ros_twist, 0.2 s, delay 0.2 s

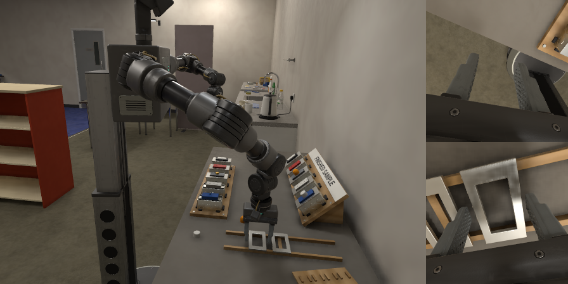R 478 -370 26, 0 0 -100, -99 16 0, 68. L 357 467 205, 0 0 -100, 2 -100 0, 45. Base. Camera 277 -1206 619, 4 96 -29, 100 -4 2

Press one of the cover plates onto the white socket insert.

right_twist: {linear: {x: 0.000, y: 0.001, z: -0.003}, angular: {x: 0.00, y: 0.00, z: 0.00}}
right_gripper: {position: 0.068}
left_twist: {linear: {x: 0.000, y: 0.000, z: 0.000}, angular: {x: 0.00, y: 0.00, z: 0.00}}
left_gripper: {position: 0.045}
cmd_vel: {linear: {x: 0.000, y: 0.000}, angular: {z: 0.00}}
